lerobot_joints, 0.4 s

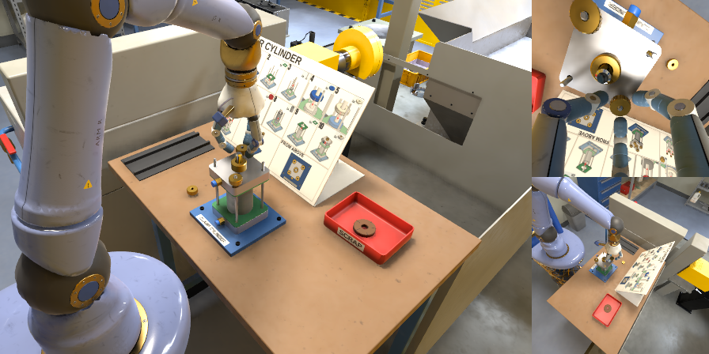R joints -6 14 8 103 -2 63 -67, 472 92 166, 0 0 -100, 15 99 0, 34, tips 0 -25 146, 21 13 146, -22 13 146. Torso joints 503. Base. Camera 1 -407 646, 57 52 -64, 69 -72 3
{"j1.pos": -5.8, "j2.pos": 14.1, "j3.pos": 7.9, "j4.pos": 103.0, "j5.pos": -2.1, "j6.pos": 63.0, "j7.pos": -66.6, "grip.pos": 24, "thumb_x.pos": 0.0, "thumb_y.pos": -25.0, "thumb_z.pos": 146.2, "index_x.pos": 21.4, "index_y.pos": 12.5, "index_z.pos": 146.1, "middle_x.pos": -21.7, "middle_y.pos": 12.7, "middle_z.pos": 146.2, "t1.pos": 503.2, "forward.pos": 0.0, "left.pos": 0.0, "turn_left.pos": 0.0}

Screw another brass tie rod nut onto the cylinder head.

{"j1.pos": -0.6, "j2.pos": 14.3, "j3.pos": 14.0, "j4.pos": 103.1, "j5.pos": -3.7, "j6.pos": 63.1, "j7.pos": -108.4, "grip.pos": 25, "thumb_x.pos": 0.0, "thumb_y.pos": -26.0, "thumb_z.pos": 146.2, "index_x.pos": 21.7, "index_y.pos": 13.1, "index_z.pos": 146.2, "middle_x.pos": -22.2, "middle_y.pos": 12.5, "middle_z.pos": 146.9, "t1.pos": 503.3, "forward.pos": 0.0, "left.pos": 0.0, "turn_left.pos": 0.0}
